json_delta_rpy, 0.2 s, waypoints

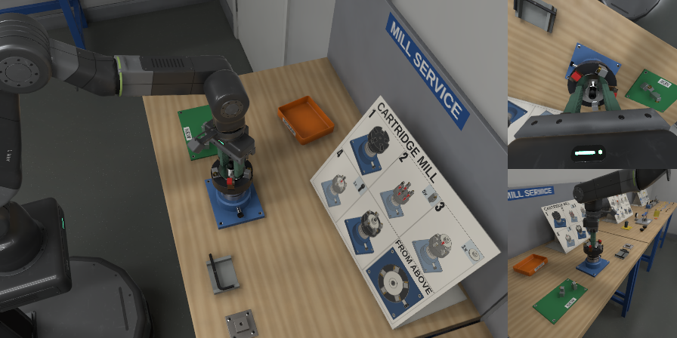R 619 -71 147, 0 0 -100, -47 88 0, 36. Camera 462 -712 1025, 19 56 -80, 95 -32 0

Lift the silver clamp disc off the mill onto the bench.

{"arm": {"position": {"x": 0.3, "y": -0.1, "z": -0.1}, "rotation": {"roll": 0.0, "pitch": -0.1, "yaw": 0.0}, "grip": 0.00}}
